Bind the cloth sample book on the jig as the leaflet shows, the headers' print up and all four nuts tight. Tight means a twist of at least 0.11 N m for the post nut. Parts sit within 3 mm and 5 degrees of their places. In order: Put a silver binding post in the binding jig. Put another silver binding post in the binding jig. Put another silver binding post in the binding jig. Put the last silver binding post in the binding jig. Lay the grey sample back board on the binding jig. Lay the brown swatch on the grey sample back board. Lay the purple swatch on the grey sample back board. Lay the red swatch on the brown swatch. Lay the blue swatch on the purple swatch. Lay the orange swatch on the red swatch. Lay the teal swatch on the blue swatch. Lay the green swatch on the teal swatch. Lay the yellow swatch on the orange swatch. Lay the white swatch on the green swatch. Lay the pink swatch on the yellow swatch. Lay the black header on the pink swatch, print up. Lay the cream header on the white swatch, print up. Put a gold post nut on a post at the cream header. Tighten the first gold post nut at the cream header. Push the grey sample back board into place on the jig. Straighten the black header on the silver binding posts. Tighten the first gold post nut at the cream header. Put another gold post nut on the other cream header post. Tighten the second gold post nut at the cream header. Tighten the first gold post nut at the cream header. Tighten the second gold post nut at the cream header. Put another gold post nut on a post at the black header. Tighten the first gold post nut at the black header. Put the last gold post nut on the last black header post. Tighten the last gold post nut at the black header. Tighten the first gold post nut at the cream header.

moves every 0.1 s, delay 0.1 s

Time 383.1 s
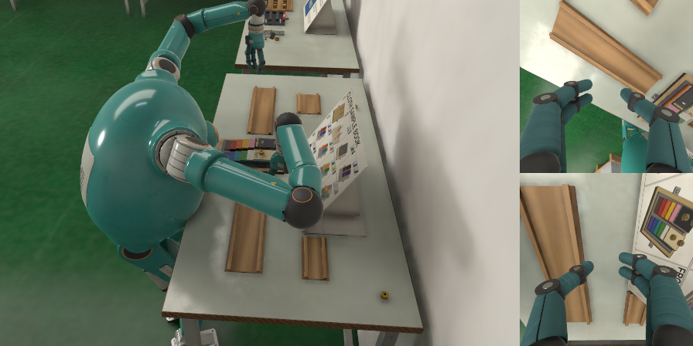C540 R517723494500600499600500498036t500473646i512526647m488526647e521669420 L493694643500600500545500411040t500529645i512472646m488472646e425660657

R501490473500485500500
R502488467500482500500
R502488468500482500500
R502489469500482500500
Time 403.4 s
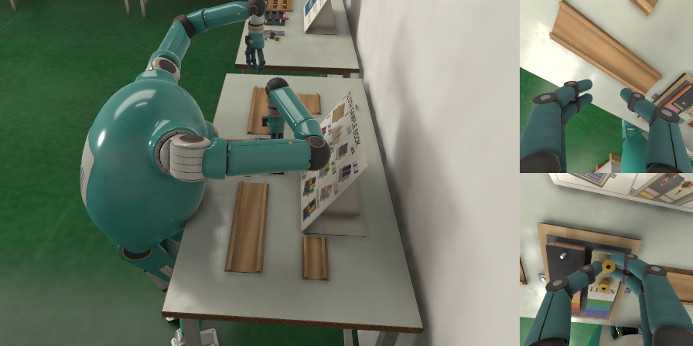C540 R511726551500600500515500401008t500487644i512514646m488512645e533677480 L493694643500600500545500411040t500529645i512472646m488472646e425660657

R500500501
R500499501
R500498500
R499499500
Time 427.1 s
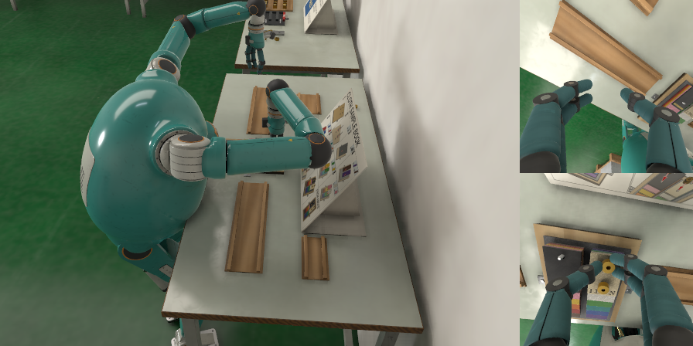C540 R510727550499600500513500401010t500487645i512513645m488515646e534674479 L493694643500600500545500411040t500529645i512472646m488472646e425660657

R501500499500535500500
R501500499500545500500
R501500499500549500500
R501500499499550500500t500507497m500494498
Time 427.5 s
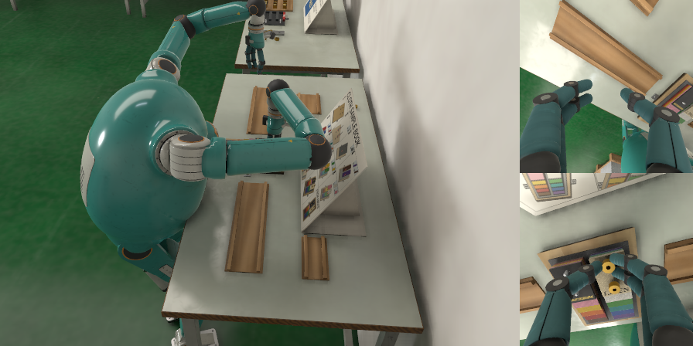C540 R511727550499600500464500407010t500487645i512513645m488514646e534675479 L493694643500600500545500411040t500529645i512472646m488472646e425660657

R501500499499551500500t500508497i500496499m500493498e500498499
R500500499500550500500t500509496m500492497
R500500498500550500500i500495499
R500500498500550500500t500508497
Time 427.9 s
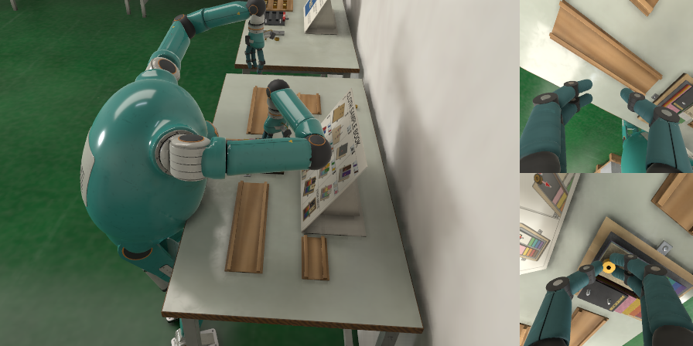C540 R511727550499600500409500458009t500487645i512513645m488514646e534675478 L493694643500600500545500411040t500529645i512472646m488472646e425660657

R499500499500551500500i500495498
R499500499500551500500
R499500499500550500500
R499500499500550500500e500499500
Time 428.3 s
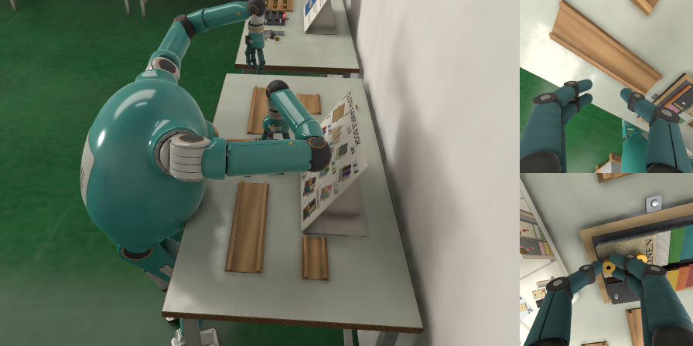C540 R511727549500600501405500533009t500487645i512512645m488514646e534676478 L493694643500600500545500411040t500529645i512472646m488472646e425660657

R499500499500550500500e500498500
R499500500500550500500
R499500500500551500500
R499500500500551500500
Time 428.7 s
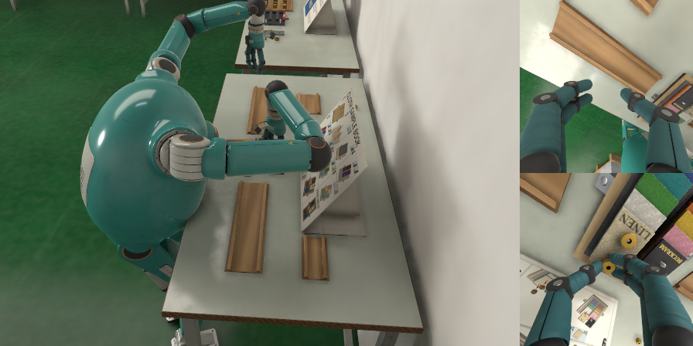C540 R511727549501600501454500589009t500487645i512512645m488514646e534676478 L493694643500600500545500411040t500529645i512472646m488472646e425660657

R499500500500551500500
R499500500500551500500
R499500501500550500500
R499500501500550500500e500499502
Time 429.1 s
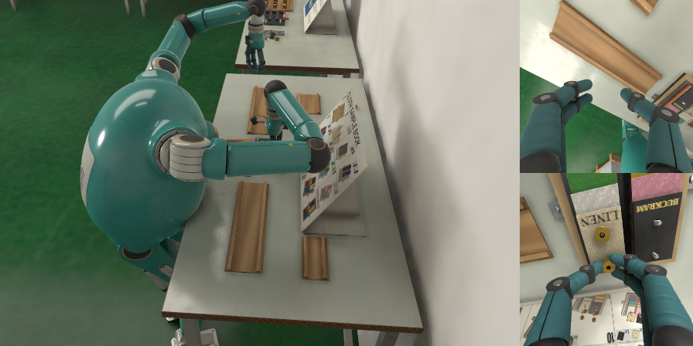C540 R510727549501600500530500596009t500487645i512513645m488514646e533678479 L493694643500600500545500411040t500529645i512472646m488472646e425660657

R500500501500550500500
R500500501500551500500
R500500501500551500500
R501499501500550500500
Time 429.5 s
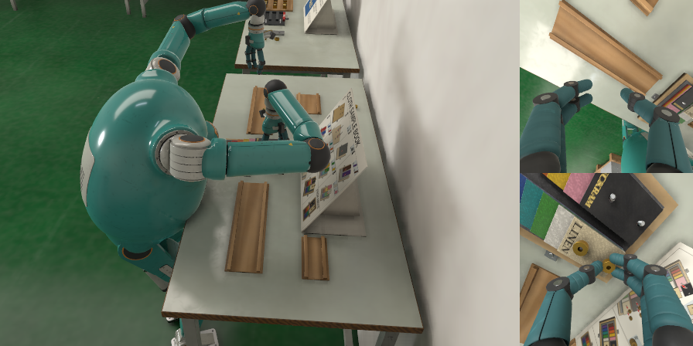C540 R510727549501600500587500549009t500487645i512512645m488514646e533678480 L493694643500600500545500411040t500529645i512472646m488472646e425660657

R501499501500550500500
R500499501500551500500
R501499500500550500500e500500500
R501499500500549500500
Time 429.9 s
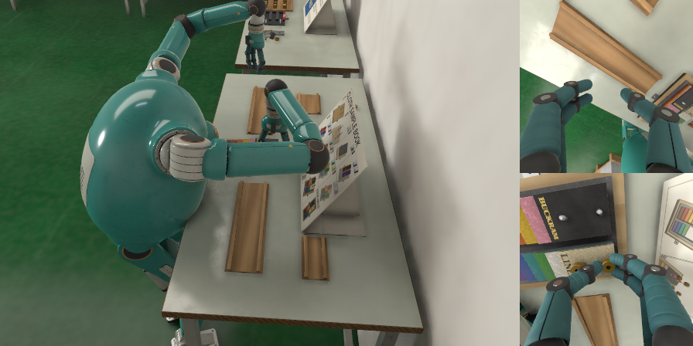C540 R510727550500600499597500474009t500487645i512512645m488514646e533680480 L493694643500600500545500411040t500529645i512472646m488472646e425660657

R501500500500540500500t500507498i500497499m500493498
R501500500500529500500t500506498m500494498
R500499500500515499500
R500500500500505499500t500507497
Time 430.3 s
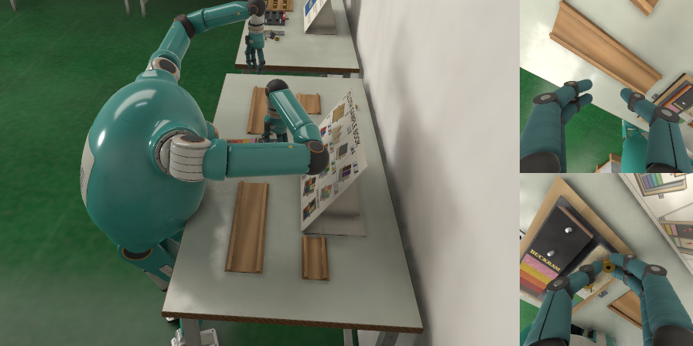C540 R510727550499600499565500424009t500487645i512513645m488514646e533681480 L493694643500600500545500411040t500529645i512472646m488472646e425660657

hold
hold
Rt500505498i500498499m500495498
Rt500502500i500499500m500498500
Rt500499500i500501500m500501500
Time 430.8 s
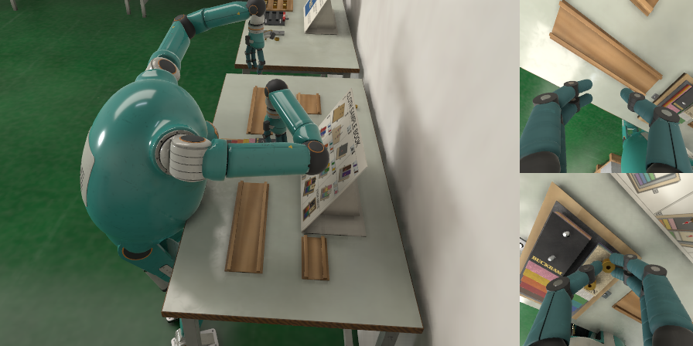C540 R510727550500600499562500421009t500487645i512513645m488514646e533681480 L493694643500600500545500411040t500529645i512472646m488472646e425660657

Rt500498500i500502500m500502500
Rt500497500i500504500m500504500
Rt500497500i500504500m500504500
Ri500502500
